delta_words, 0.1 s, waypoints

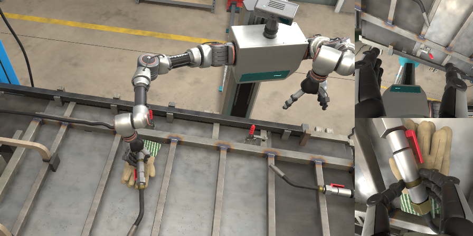R -119 1327 841, 24 96 -13, -95 26 17, 31, tips 0 -24 144, 23 18 146, 0 25 147, -23 30 147. L 533 1000 906, 0 100 0, -99 0 -15, 126, tips 0 76 145, 23 -74 147, 0 -74 147, -23 -74 147. Base. Camera 1385, 3 77 63, 100 -4 0

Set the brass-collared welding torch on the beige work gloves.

R down 2 away 1 cw 1 close 15t500526489i500492497m500480493r500471490 L right 1 B500500500
